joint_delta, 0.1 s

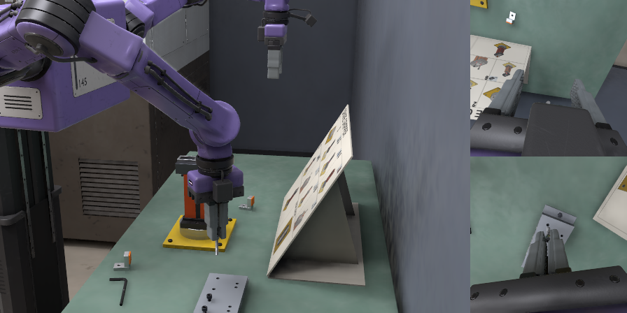R joints 115 36 39 107 86 60 -88, 470 -189 111, 1 0 -100, 77 64 1, 8. L joints 144 66 44 108 76 108 7, 461 336 331, 0 -1 -100, -12 99 0, 72. Torso joints 822. Base. Camera 788 -1147 593, -27 91 -31, 96 28 0

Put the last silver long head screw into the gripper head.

R565476531547537552415493 L501500500499500501499500 T499 B500500500
